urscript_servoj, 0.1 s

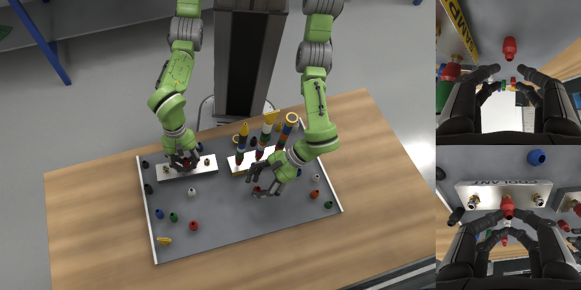R joints 2 -19 65 63 149 118 33, 532 -172 103, 23 14 -96, -30 95 7, 11, tips 18 -13 145, 18 15 147, -18 5 145, -18 -5 145. L joints -1 -2 37 70 66 -101 -118, 578 46 87, 29 -57 -77, 89 46 0, 28, tips 18 22 146, 18 -21 147, -18 -21 147, -18 21 147. Torso joints 761. Base. Camera 902 -55 992, -45 -2 -89, -8 100 1
servoj([0.0274, -0.3264, 1.1417, 1.0918, 2.5965, 2.0615, 0.5833]) # right
rq_move(232) # right
set_thumb([0.018, -0.013, 0.145]) # right
set_index([0.018, 0.015, 0.147]) # right
set_middle([-0.018, 0.005, 0.145]) # right
set_ring([-0.018, -0.005, 0.145]) # right
servoj([-0.0224, -0.0364, 0.6410, 1.2152, 1.1458, -1.7608, -2.0540]) # left
rq_move(199) # left
set_thumb([0.018, 0.022, 0.146]) # left
set_index([0.018, -0.021, 0.147]) # left
set_middle([-0.018, -0.021, 0.147]) # left
set_ring([-0.018, 0.021, 0.147]) # left
set_torso([0.761])
set_base([0.000, 0.000, 0.0000])

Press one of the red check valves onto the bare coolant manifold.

servoj([0.0252, -0.3344, 1.1472, 1.1006, 2.5922, 2.0655, 0.5859]) # right
rq_move(211) # right
set_thumb([0.018, -0.022, 0.147]) # right
set_index([0.018, 0.021, 0.147]) # right
set_middle([-0.018, 0.021, 0.147]) # right
set_ring([-0.018, -0.021, 0.147]) # right
servoj([-0.0216, -0.0298, 0.6062, 1.2010, 1.1274, -1.7106, -2.1010]) # left
rq_move(201) # left
set_thumb([0.018, 0.021, 0.146]) # left
set_index([0.018, -0.020, 0.147]) # left
set_middle([-0.018, -0.020, 0.147]) # left
set_ring([-0.018, 0.020, 0.147]) # left
set_base([0.000, 0.000, 0.0002])
